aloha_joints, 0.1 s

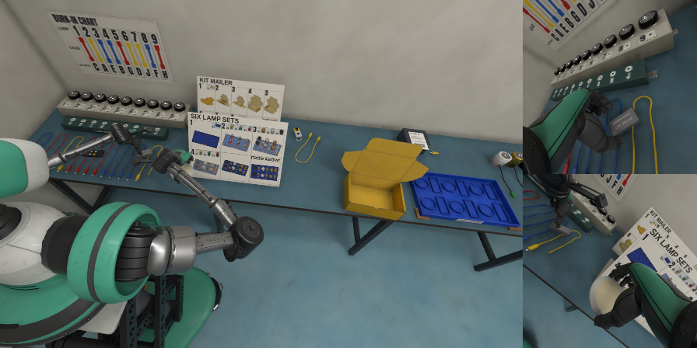R joints 33 50 -43 132 31 -84 50, 421 -132 964, 0 0 -100, 99 15 0, 81, tips 15 1 125, 21 96 126, 4 97 125, -13 92 122, -28 93 108. L joints 53 25 -62 82 17 -84 79, 586 141 866, 0 0 -100, -86 -51 0, 54, tips 15 -12 124, 21 -82 126, 4 -82 125, -12 -82 121, -28 -85 109. Torso joints 316. Base. Camera -96 -481 1746, 58 3 -82, 12 -99 5
[0.922, 0.440, -1.080, 1.423, 0.296, -1.458, 1.374, 0.57, 0.015, -0.012, 0.124, 0.021, -0.082, 0.126, 0.004, -0.082, 0.125, -0.012, -0.082, 0.121, -0.028, -0.085, 0.109, 0.582, 0.866, -0.752, 2.301, 0.546, -1.472, 0.871, 0.84, 0.015, 0.001, 0.125, 0.021, 0.096, 0.126, 0.004, 0.097, 0.125, -0.013, 0.092, 0.122, -0.028, 0.093, 0.108, 0.316, 0.000, 0.000, 0.000]

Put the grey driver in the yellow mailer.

[0.932, 0.388, -1.084, 1.328, 0.276, -1.435, 1.392, 0.57, 0.015, -0.012, 0.124, 0.021, -0.082, 0.126, 0.004, -0.082, 0.125, -0.012, -0.083, 0.122, -0.028, -0.085, 0.109, 0.583, 0.865, -0.753, 2.301, 0.546, -1.474, 0.870, 0.69, 0.015, 0.020, 0.125, 0.021, 0.086, 0.127, 0.004, 0.089, 0.125, -0.013, 0.091, 0.122, -0.028, 0.094, 0.108, 0.316, 0.000, 0.000, 0.000]
